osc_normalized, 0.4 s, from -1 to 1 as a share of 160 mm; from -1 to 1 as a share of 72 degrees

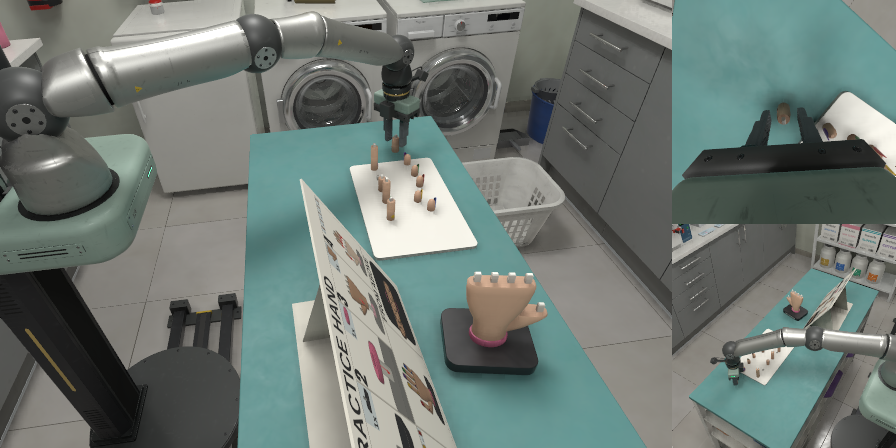R 701 322 37, 2 1 -100, 60 -80 0, 38. Base. Camera 450 -703 623, 6 77 -64, 99 -12 -5

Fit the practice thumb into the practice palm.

[-0.002, -0.002, -0.050, 0.000, 0.000, 0.000, 0.31, 0.000, 0.000, 0.000]
